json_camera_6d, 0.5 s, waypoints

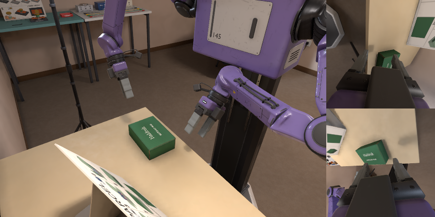R -138 -55 851, 29 94 18, -28 -9 96, 70. L 116 81 765, -49 84 21, -68 -23 -69, 70. Base. Camera 589, 1 -82 -57
{"right": {"position": [-0.138, -0.055, 0.851], "rotation": [-0.916, 0.325, -0.237, -0.280, -0.093, 0.955], "gripper": 0.070}, "left": {"position": [0.116, 0.081, 0.765], "rotation": [0.536, 0.483, -0.692, -0.685, -0.231, -0.691], "gripper": 0.070}, "base": [0.000, 0.000, 0.000]}

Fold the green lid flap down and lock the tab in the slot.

{"done": true}
